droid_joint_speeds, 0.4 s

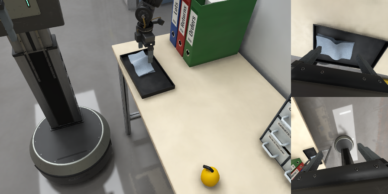R joints 150 -12 -136 77 -38 69 -172, 505 13 482, 0 0 -100, 0 -100 0, 110. L joints 3 108 -55 140 -39 -22 32, 177 495 84, 0 0 -100, 100 4 0, 110. Torso joints 813. Camera 1011 196 769, -62 22 -75, 34 94 0

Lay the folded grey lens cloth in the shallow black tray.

[0.00, 0.00, 0.00, 0.01, 0.00, 0.00, 0.00, 0.00, 0.03, 0.09, -0.06, -0.02, 0.07, 0.08, -0.06, 0.00, 0.000]
